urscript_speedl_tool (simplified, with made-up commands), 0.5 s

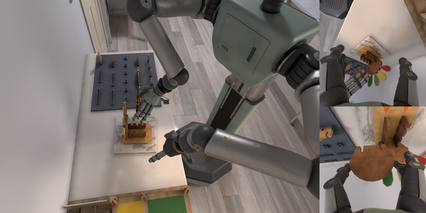R -74 788 565, -63 78 -4, 6 0 -100, 99, tips 0 -61 145, 23 79 145, 0 56 147, -23 79 145. L 50 770 336, -31 90 30, -69 0 -72, 126, tips 0 76 145, 23 -74 147, 0 -74 147, -23 -74 147. Base. Camera 954, 3 81 58, 100 -4 0

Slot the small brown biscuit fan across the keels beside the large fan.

right: speedl(in_tool([-0.005, 0.133, 0.033, 0.00, 0.00, 0.00]), a=5)
right: rq_move(84)
right: set_thumb([0.000, 0.000, 0.000])
right: set_index([0.000, 0.000, 0.000])
right: set_middle([0.000, 0.000, 0.000])
right: set_ring([0.000, 0.000, 0.000])
left: speedl(in_tool([0.000, 0.000, 0.000, 0.00, 0.00, 0.00]), a=5)
left: rq_move(0)
left: set_thumb([0.000, 0.000, 0.000])
left: set_index([0.000, 0.000, 0.000])
left: set_middle([0.000, 0.000, 0.000])
left: set_ring([0.000, 0.000, 0.000])
set_base([0.000, 0.000, 0.000])
